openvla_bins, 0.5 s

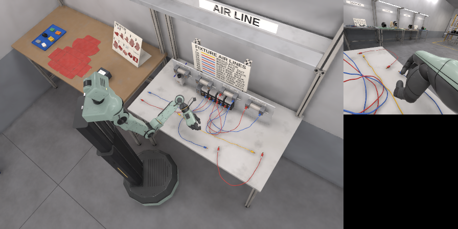R 221 87 2015, 64 48 60, -1 78 -62, 12, tips 22 34 129, 23 79 131, 8 53 89, -13 49 79. Base. Camera 1925, -15 -49 -86

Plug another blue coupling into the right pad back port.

144 202 125 155 147 173 27 128 128 128 128 128 128 128 128 128 128 128 128 128 128 128
